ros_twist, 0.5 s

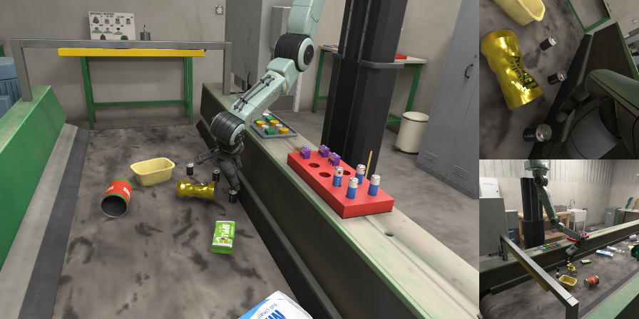R 383 131 75, -34 0 -94, -1 -100 0, 23, tips 19 27 149, 20 85 150, 8 52 89, -13 48 79. Base. Camera 681 1051 590, -30 -86 -41, -95 30 5

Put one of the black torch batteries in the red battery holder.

twist: {linear: {x: 0.000, y: 0.000, z: -0.035}, angular: {x: 0.00, y: 0.00, z: 0.00}}
gripper: {position: 0.022}
thumb: {thumb_x: 0.000, thumb_y: 0.000, thumb_z: 0.000}
index: {index_x: 0.000, index_y: 0.000, index_z: 0.000}
middle: {middle_x: 0.000, middle_y: 0.000, middle_z: 0.000}
ring: {ring_x: 0.000, ring_y: 0.000, ring_z: 0.000}
cmd_vel: {linear: {x: 0.000, y: 0.000}, angular: {z: 0.000}}
